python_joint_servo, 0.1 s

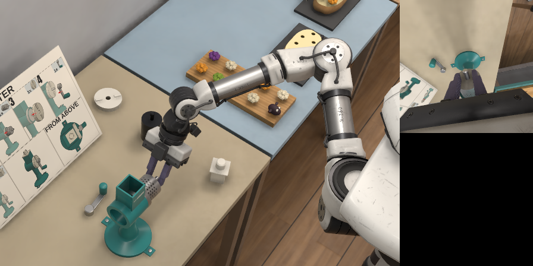R joints 59 109 -101 115 -58 53 135, 688 74 154, 1 43 -90, -100 3 0, 26. Torso joints 663. Base. Camera 182 907 1532, 28 -57 -77, -83 -55 11
arm.servo_j([1.027, 1.909, -1.761, 2.009, -1.008, 0.922, 2.364])
arm.gripper.move(0.026)
torso.move(0.663)
base.move(0.000, 0.000, 0.000)

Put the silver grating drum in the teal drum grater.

arm.servo_j([1.014, 1.913, -1.761, 2.010, -1.008, 0.915, 2.377])
